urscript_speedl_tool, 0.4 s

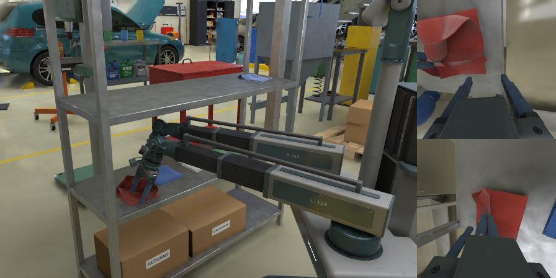R -287 660 1295, -40 83 -39, 59 56 59, 2. L -265 682 1182, -39 92 -2, 62 25 -74, 62. Camera 1280, 1 34 94, 100 -3 0

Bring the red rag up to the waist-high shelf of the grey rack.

speedl(in_tool([0.000, 0.000, 0.000, 0.00, 0.00, 0.00]), a=5) # right
rq_move(255) # right
speedl(in_tool([0.006, -0.017, 0.008, -0.04, 0.04, -0.12]), a=5) # left
rq_move(57) # left
